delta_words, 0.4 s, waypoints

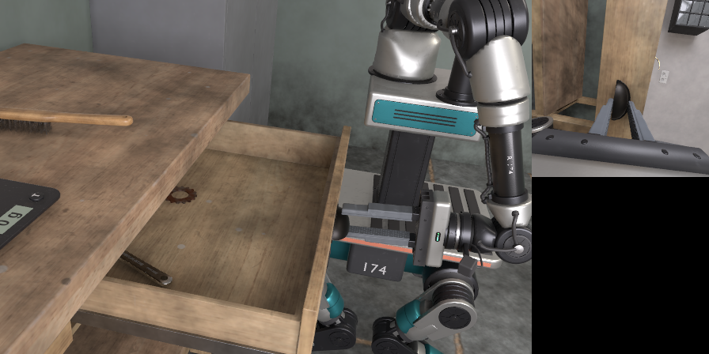R 184 488 781, -97 9 21, -9 -100 2, 34. Camera 1257, 4 47 88, 100 -8 0

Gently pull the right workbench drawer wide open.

R right 46 up 2 near 10 tipnear 1 tipright 1 close 34
